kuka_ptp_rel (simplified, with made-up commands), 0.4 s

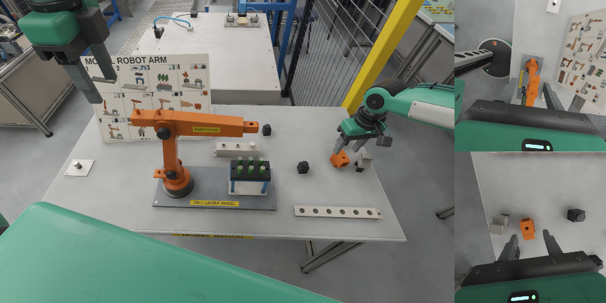R joints 94 37 -112 88 95 -70 -156, 648 -219 87, 0 1 -100, -42 91 1, 54. L joints 117 72 -80 129 -60 111 -12, 371 327 402, 0 0 -100, 97 25 0, 58. Torso joints 660. Base. Head 17 52. Camera 127 23 623, 59 18 -79, 29 -96 0

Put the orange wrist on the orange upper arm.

R: PTP_REL {A1 -1.08, A2 -0.50, A3 -0.10, A4 -1.59, A5 -0.36, A6 0.15, A7 -1.33}
